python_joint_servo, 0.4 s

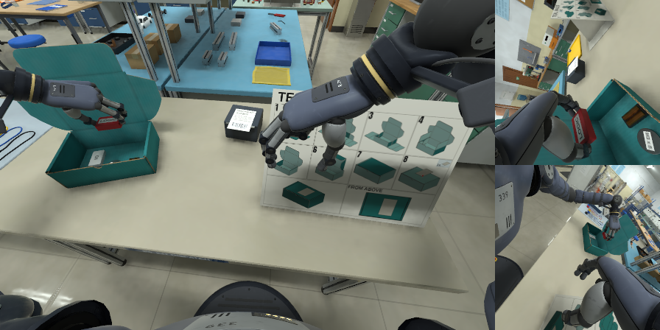R joints 88 43 -50 128 110 -84 8, 329 -70 241, 0 0 -100, 14 99 0, 66, tips 15 6 125, 23 87 125, 7 87 125, -10 40 66, -21 39 59. L joints 39 64 -8 93 98 -84 -68, 535 409 153, 41 3 -91, -26 96 -9, 56, tips 14 -10 124, 24 -81 126, 7 -82 125, -10 -42 56, -22 -42 51. Torso joints 568. Base. Head 2 50. Camera 125 3 474, 64 3 -77, 4 -100 0
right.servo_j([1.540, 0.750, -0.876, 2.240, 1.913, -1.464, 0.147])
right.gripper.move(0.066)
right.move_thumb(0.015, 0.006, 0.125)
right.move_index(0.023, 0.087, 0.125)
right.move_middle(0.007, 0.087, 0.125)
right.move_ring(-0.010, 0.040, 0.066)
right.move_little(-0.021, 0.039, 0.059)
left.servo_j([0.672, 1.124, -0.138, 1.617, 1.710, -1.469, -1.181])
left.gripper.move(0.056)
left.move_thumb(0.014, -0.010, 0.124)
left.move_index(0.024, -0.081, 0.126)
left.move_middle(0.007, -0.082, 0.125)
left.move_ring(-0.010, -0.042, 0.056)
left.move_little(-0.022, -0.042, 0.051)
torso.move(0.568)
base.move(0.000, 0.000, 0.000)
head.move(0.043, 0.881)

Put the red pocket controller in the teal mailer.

right.servo_j([1.539, 0.750, -0.876, 2.239, 1.913, -1.464, 0.147])
right.move_thumb(0.015, 0.006, 0.124)
right.move_index(0.024, 0.087, 0.126)
right.move_little(-0.022, 0.039, 0.060)
left.servo_j([0.572, 1.044, -0.167, 1.529, 1.643, -1.363, -1.317])
left.gripper.move(0.041)
left.move_thumb(0.015, -0.035, 0.121)
left.move_index(0.023, -0.069, 0.124)
left.move_middle(0.006, -0.071, 0.123)
left.move_ring(-0.011, -0.043, 0.055)
left.move_little(-0.021, -0.041, 0.051)
